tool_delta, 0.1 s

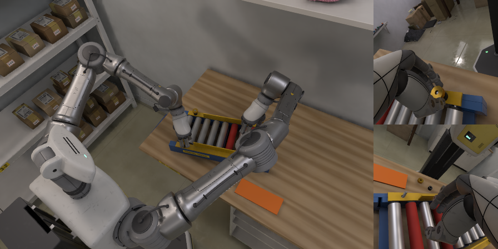R 168 946 630, 0 100 0, -83 0 -56, 36, tips 14 24 134, 25 77 135, 7 76 135, -11 43 71. L -142 1005 636, -1 100 0, -33 0 95, 18, tips 16 -32 133, 26 -67 135, 6 -67 135, -11 -46 60. Base. Camera 1103, -10 80 59, 99 12 0

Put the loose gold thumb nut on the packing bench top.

R500500500500500500501t500499500i500500500m500499500r500500499 L500499500500500460485t502472489i497516494m500512495r500501501 B500500500
